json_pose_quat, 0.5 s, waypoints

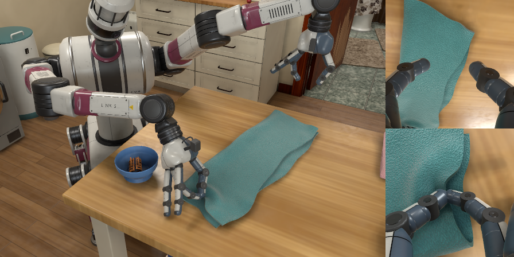R 859 152 22, 59 27 -76, 48 -87 6, 0, tips 0 -10 142, 23 85 143, 0 1 143, -23 85 142. L 639 558 181, 0 0 -100, 69 72 0, 45, tips 0 32 145, 23 -103 129, 0 -31 146, -23 -103 129. Camera 1471 -35 643, -80 23 -56, 27 96 0
{"right": {"position": [0.859, 0.152, 0.022], "rotation": [0.056, -0.906, -0.245, -0.341], "gripper": 0.000, "thumb": [0.000, -0.010, 0.142], "index": [0.023, 0.085, 0.143], "middle": [0.000, 0.001, 0.143], "ring": [-0.023, 0.085, 0.142]}, "left": {"position": [0.639, 0.558, 0.181], "rotation": [0.002, -0.372, -0.928, -0.002], "gripper": 0.045, "thumb": [0.000, 0.032, 0.145], "index": [0.023, -0.103, 0.129], "middle": [0.000, -0.031, 0.146], "ring": [-0.023, -0.103, 0.129]}}

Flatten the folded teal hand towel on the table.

{"right": {"thumb": [0.000, 0.012, 0.129], "index": [0.023, 0.089, 0.140], "middle": [0.000, -0.031, 0.119], "ring": [-0.023, 0.084, 0.142]}, "left": {"thumb": [0.000, 0.033, 0.145], "ring": [-0.023, -0.102, 0.129]}}
